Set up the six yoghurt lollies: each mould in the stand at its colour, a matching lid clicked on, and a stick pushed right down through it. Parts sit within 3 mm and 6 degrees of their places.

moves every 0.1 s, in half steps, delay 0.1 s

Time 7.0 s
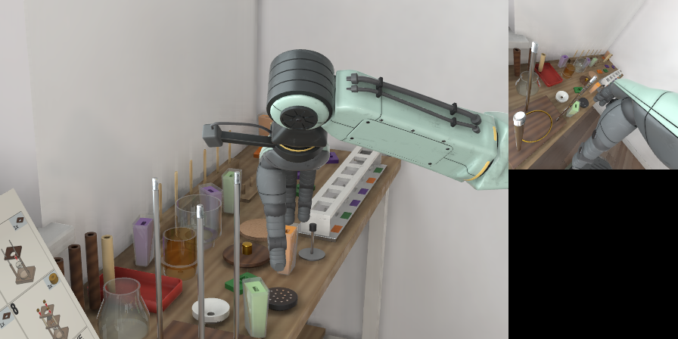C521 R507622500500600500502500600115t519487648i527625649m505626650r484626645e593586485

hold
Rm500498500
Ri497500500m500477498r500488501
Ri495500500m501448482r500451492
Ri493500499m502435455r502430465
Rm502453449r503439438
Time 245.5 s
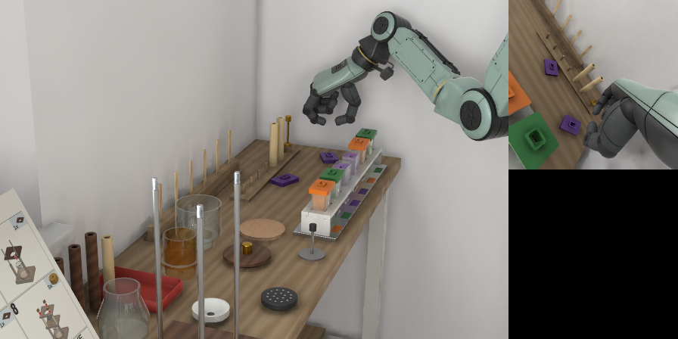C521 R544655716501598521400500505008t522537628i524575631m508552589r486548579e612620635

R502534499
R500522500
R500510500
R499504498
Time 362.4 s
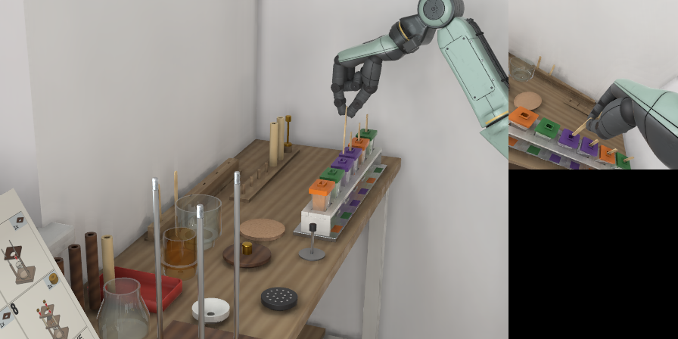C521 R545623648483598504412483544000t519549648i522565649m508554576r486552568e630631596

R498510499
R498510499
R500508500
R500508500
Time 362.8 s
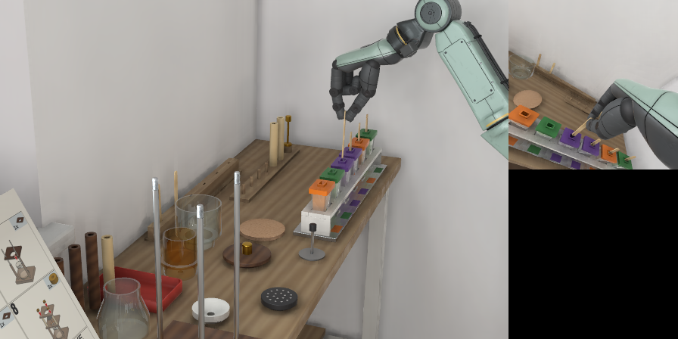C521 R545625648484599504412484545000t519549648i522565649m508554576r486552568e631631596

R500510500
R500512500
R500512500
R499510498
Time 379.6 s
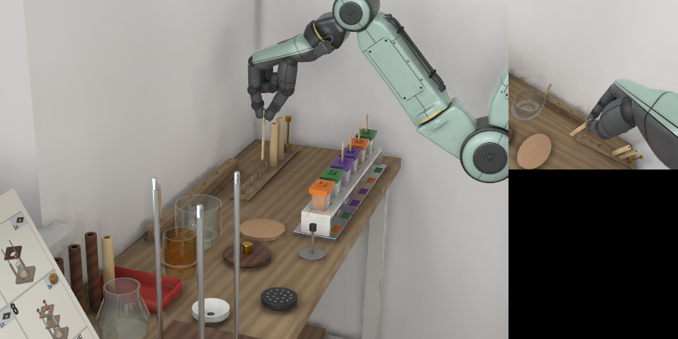C521 R508619629484598510411482542000t519548648i522564650m508554576r486552567e607628600

R566500512
R566500512
R566500512
R563504511
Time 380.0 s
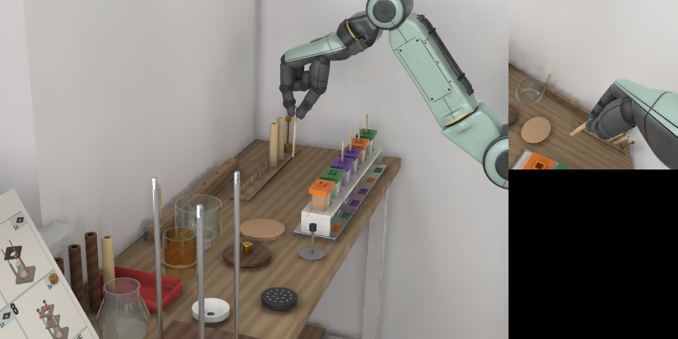C521 R521618631484598509411482542000t519548648i522564650m508554576r486552567e615630599

R559508508
R549510505
R538514502
R527516499
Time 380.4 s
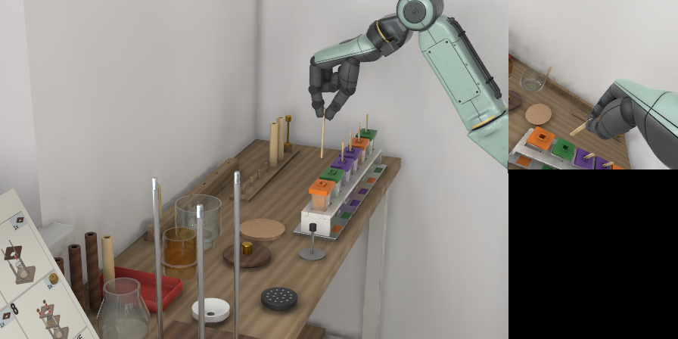C521 R535620633484598509411482542000t519548648i522564650m508554576r486552567e628631595

R516514497
R508508498499500498500
hold
hold
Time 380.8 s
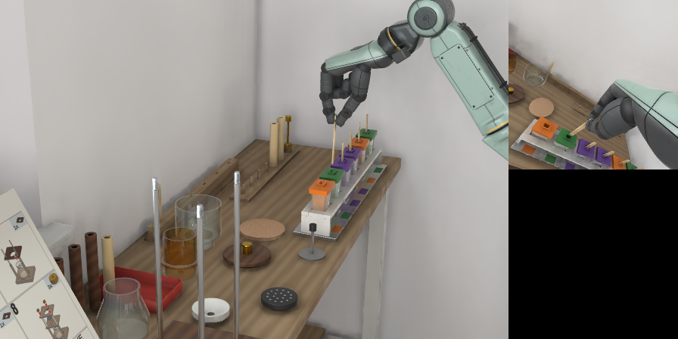C521 R539622633485598509411483542000t519548648i522564650m508554576r486552567e631632594

hold
hold
R500502500
R498504499502500499500
R497506497504500499500
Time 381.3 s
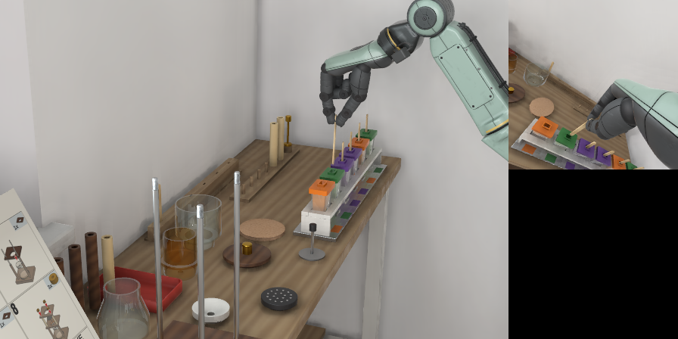C521 R538623633485598509411483542000t519548648i522564650m508554576r486552567e631632594

R496506495506500498500
R499506496
R499508496504500499500
R499510498
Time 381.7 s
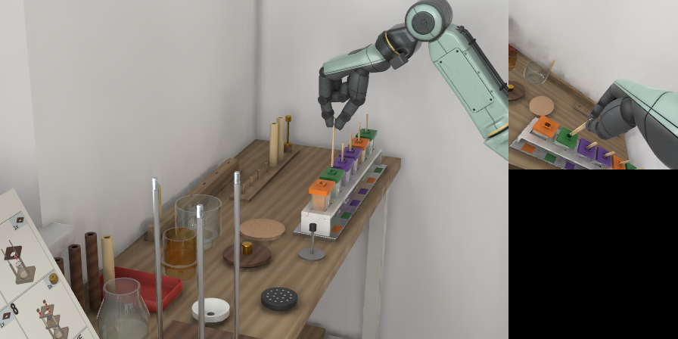C521 R538624632486598512411482542000t519548648i522564650m508554576r486552567e632632593

R500510500
R500508500t503513496
R500510500
R500510500
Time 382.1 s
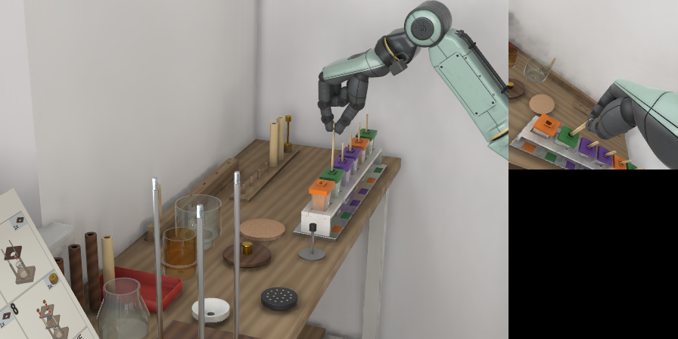C521 R538626632487598514411482542000t520548648i522564650m508554576r486552567e635632593

R500510500
R500510500
R500510500
R500510500
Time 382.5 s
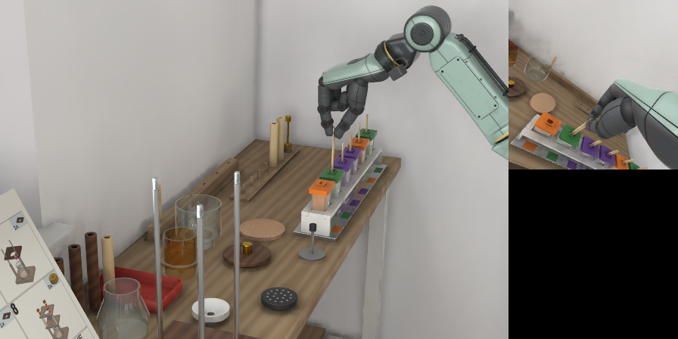C521 R538629632487598514411482542000t520549648i522564650m508554576r486552567e637632592

R500510500
R500510500
R500512500
R500512500
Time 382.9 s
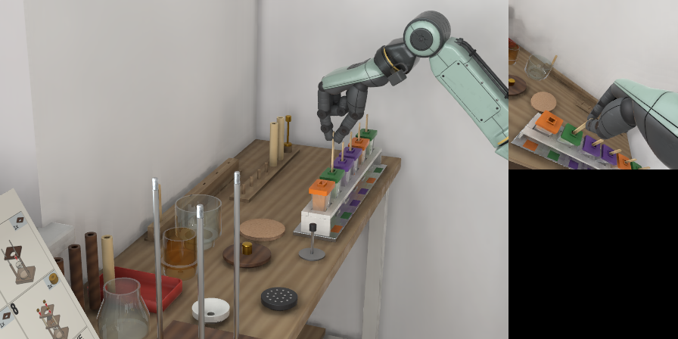C521 R538631632487598514411482542000t520549648i522564650m508554576r486552567e638631591

R500510500
R500508500
R500510500
R500510500
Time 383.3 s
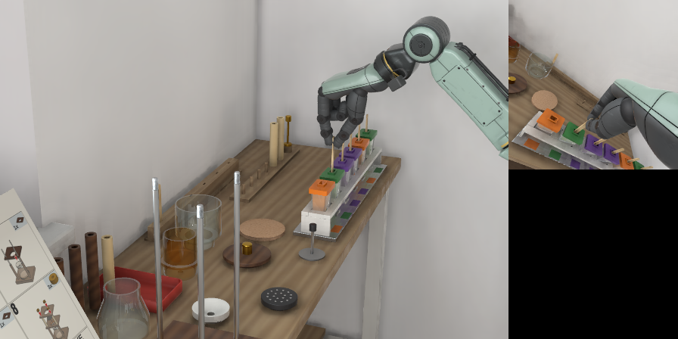C521 R538633632487598514411482541000t520548648i522564650m508554576r486552567e639631591

R500510500
R500510500
R500510500
R500510500
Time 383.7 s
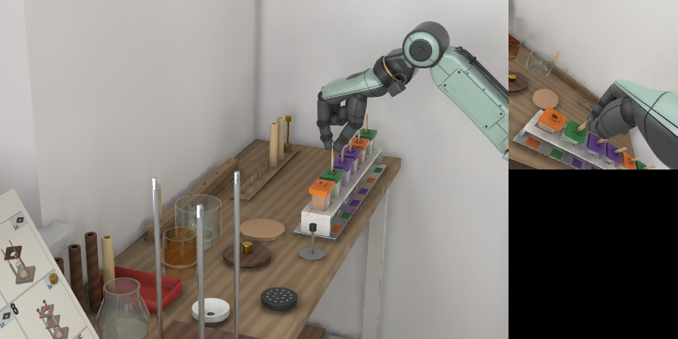C521 R538636632487598514411482542000t520548648i522564650m508554576r486552567e641631590

R500510500
R500510500
R500510500
R501510502
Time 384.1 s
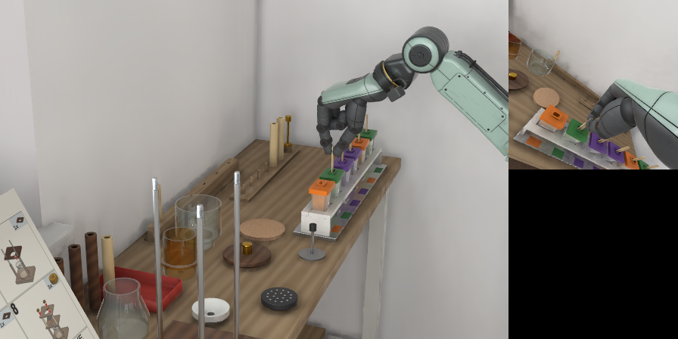C521 R538638632487598514411482542000t520548648i522564650m508554576r486552567e642631590

R501512502
R502512499
R500510500
R500510500
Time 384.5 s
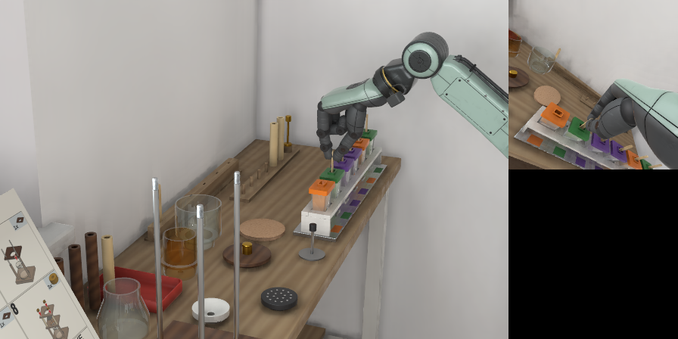C521 R538640632487598513411482542000t520548648i522564650m508554576r486552567e644631589

R500510500
R500500500
hold
hold
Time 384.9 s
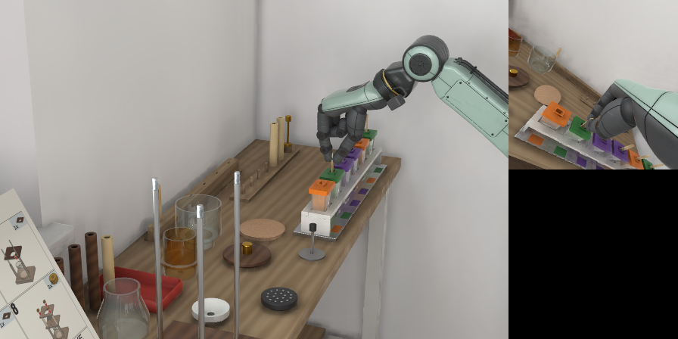C521 R538641632487598514411482542000t520549648i522564650m508554576r486552567e645631589

hold
hold
hold
hold
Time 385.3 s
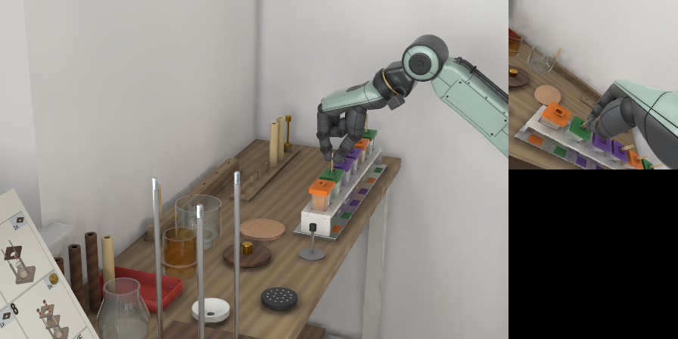C521 R538641632487598514411482542000t520549648i522564650m508554576r486552567e645631589

R500502500
R500504500
Rt504513495
R500504500
hold
R500506500
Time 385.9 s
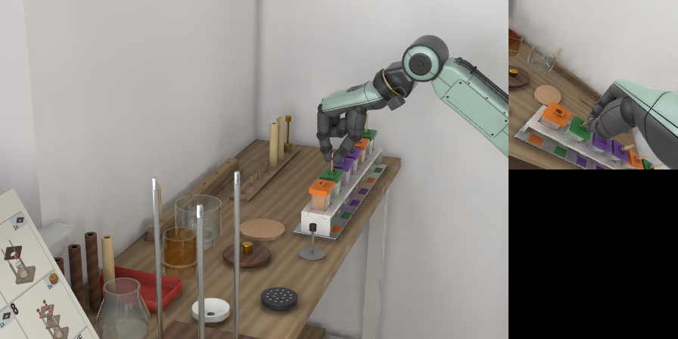C521 R538641632487598514411482542000t520549648i522564650m508554576r486552567e645631589

hold
hold
hold
R500500500
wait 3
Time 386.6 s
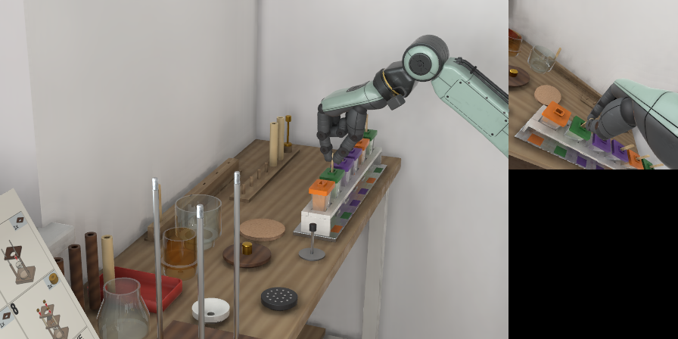C521 R538641632487598514411482542000t520549648i522564650m508554576r486552567e645631589

R500500500
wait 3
Rt503510497i502490497
Rt501503499i501497499
Rt500499500i500500499
Ri499501500
Rt500499500
Ri500501500
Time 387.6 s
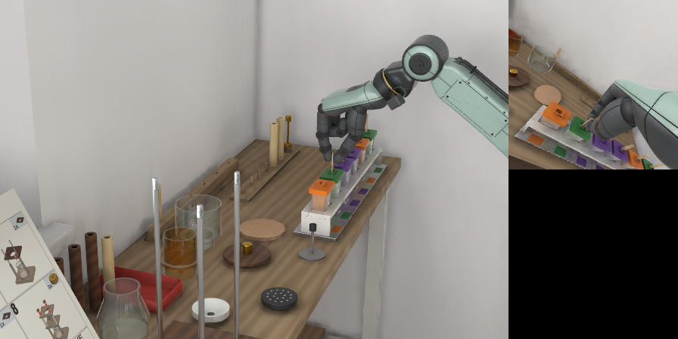C521 R538641632487598514411482542000t520547648i522566650m508554576r486552567e645631589

Rt501497500i500502500
Rt501496499i500504499
Rt500497500
Rt499498500i499503500m500499506r500498505
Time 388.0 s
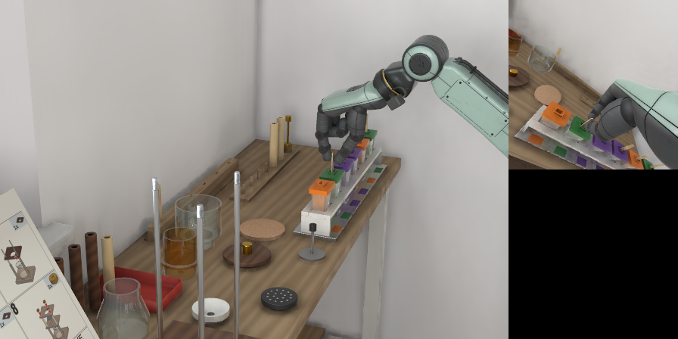C521 R538641632487598514411482542000t520545648i522567650m508554576r486552567e645631589

Rt499498501i499502501m500499505r500496508
Rm500499509r500497509
Ri500501500r500499507
Rm499501505r500500505
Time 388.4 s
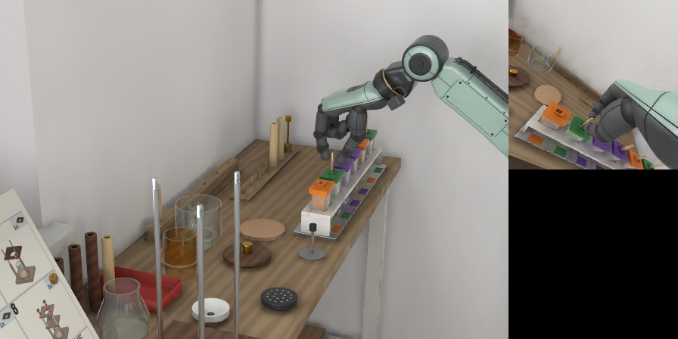C521 R538641632487598514411482542001t519541648i521571650m508552583r486548576e645631589

Rm499500503
Rm500500503
R500494500m500500502
R500484500m500500502
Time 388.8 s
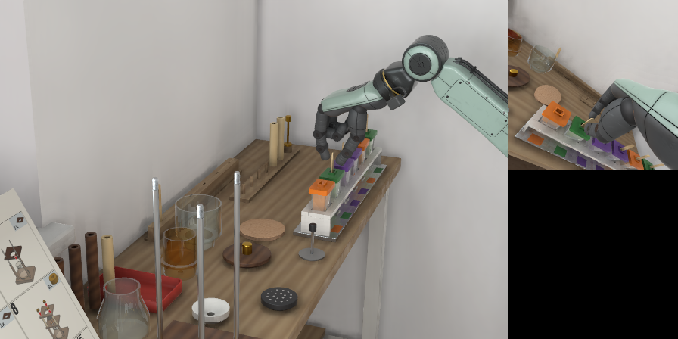C521 R538641632487598514411482542002t519541649i521572650m508553588r486548579e644631589

R498474501
R494468500
R489470497
R484474494
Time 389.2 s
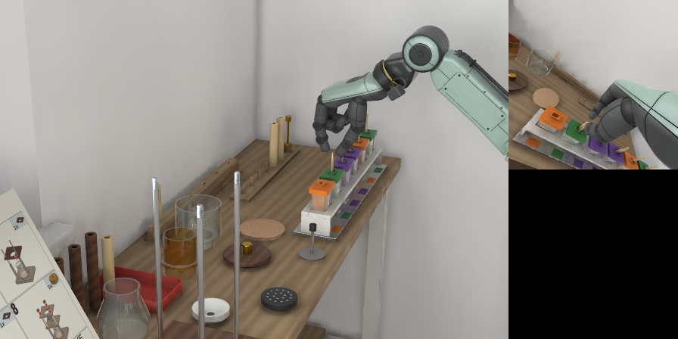C521 R537635632487598514411482542002t519541649i521572650m508553589r486548579e640631591

R474482491500498500500
R466488489
R456498486498498501500
R447502482499496502500
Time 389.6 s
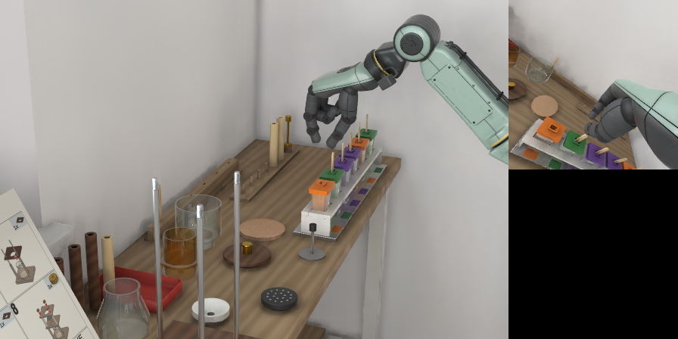C521 R532632630487598514410482541002t519541649i521572650m508553589r486548579e634632593

R438502480499496502500
R433502478499498502500
R431502476499498504500
R431502476499496504500
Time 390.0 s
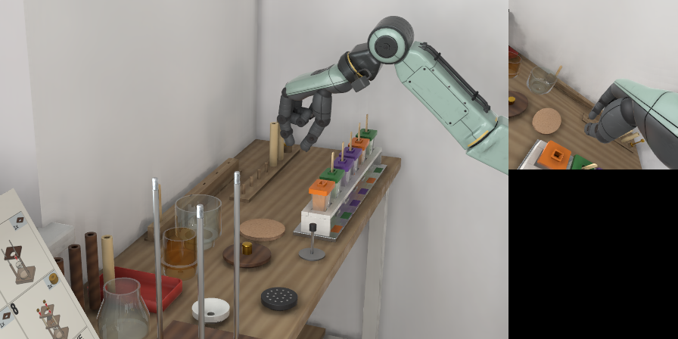C521 R518632625485598512410481539002t519541649i521572650m508553589r486548579e624631595

R429502477
R429502477499496502500
R428502475497496505500
R429502477
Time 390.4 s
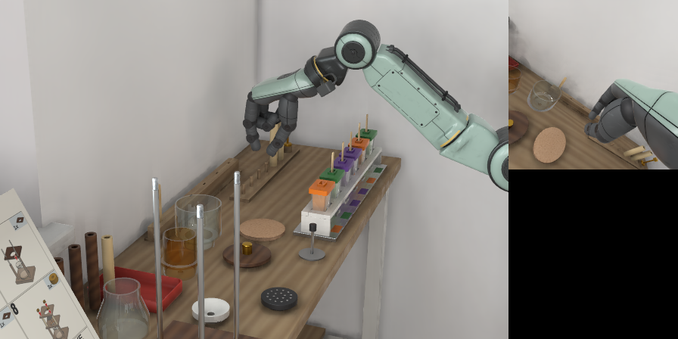C521 R500633619483598511409480537002t519541649i521572650m508553589r486548579e609629596

R431502476499498502500
R431502476499496504500
R431502476499496504500
R431502476499496504500
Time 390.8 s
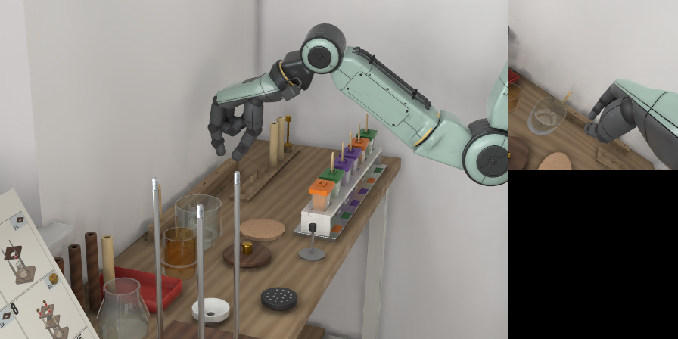C521 R486634614481598510409479535002t519541649i521572650m508553589r486548579e601626596

R433506478
R436510479499498504500
R437514483
R442520488499498502500
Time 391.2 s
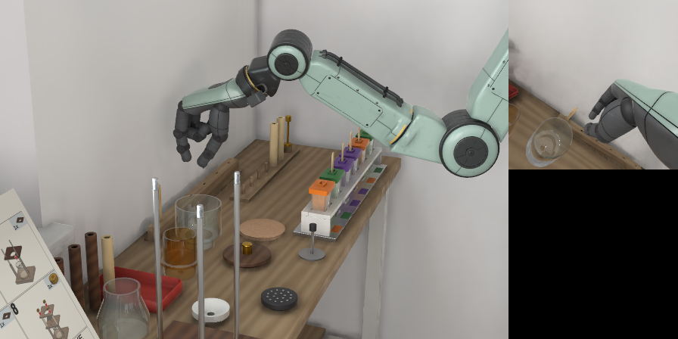C521 R469635608479597509408478533002t519541649i521572650m508553589r486548579e587620595

R450522494
R460522497
R472518498
R481512499
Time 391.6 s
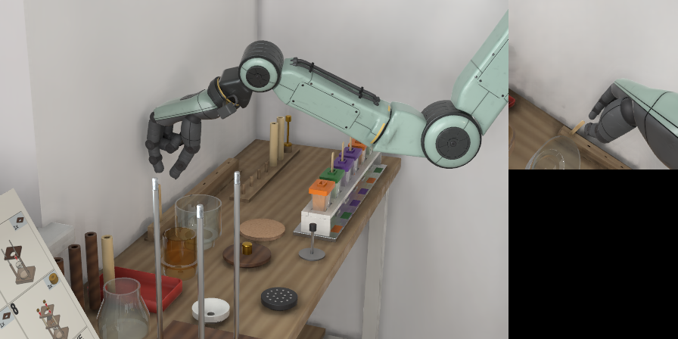C521 R459640606479597508408478533002t519541649i521572650m508553589r486548579e581617594

R492506500
hold
hold
hold
